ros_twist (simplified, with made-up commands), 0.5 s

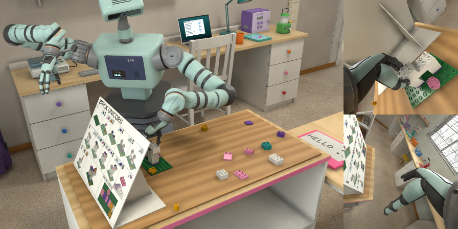R 514 -153 331, 3 0 -100, 100 0 3, 81, tips 13 -10 103, 18 89 104, 3 89 105. L 505 220 94, 4 0 -100, -68 73 -3, 26, tips 13 -20 104, 21 -59 105, 6 -59 104. Base. Camera 1596 545 797, -87 -20 -45, -20 98 -4

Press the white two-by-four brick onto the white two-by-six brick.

right_twist: {linear: {x: 0.001, y: 0.001, z: -0.001}, angular: {x: 0.00, y: 0.00, z: 0.00}}
right_gripper: {position: 0.081}
right_thumb: {thumb_x: 0.000, thumb_y: 0.000, thumb_z: 0.000}
right_index: {index_x: 0.000, index_y: 0.000, index_z: 0.000}
right_middle: {middle_x: 0.000, middle_y: 0.000, middle_z: 0.000}
left_twist: {linear: {x: 0.001, y: 0.001, z: 0.036}, angular: {x: 0.00, y: 0.00, z: 0.00}}
left_gripper: {position: 0.031}
left_thumb: {thumb_x: -0.005, thumb_y: 0.053, thumb_z: 0.016}
left_index: {index_x: 0.004, index_y: -0.028, index_z: 0.006}
left_middle: {middle_x: 0.002, middle_y: -0.031, middle_z: 0.009}
cmd_vel: {linear: {x: 0.000, y: 0.000}, angular: {z: 0.000}}
